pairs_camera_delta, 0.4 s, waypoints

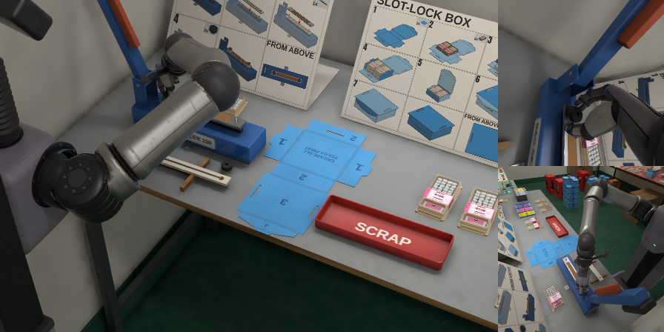R -186 -166 1910, 4 75 66, -38 -60 70, 33, tips 12 16 104, 20 62 105, 6 62 105, -8 34 55. Camera 1239, -3 -75 -67

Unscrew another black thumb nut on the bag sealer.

position x=-1 y=+0 z=+0 rotation rx=+1.4 ry=+30.3 rz=+27.3 grip=-1 thumb thumb_x=+0 thumb_y=+0 thumb_z=+0 middle middle_x=+0 middle_y=+0 middle_z=+0 ring ring_x=+0 ring_y=+0 ring_z=+0
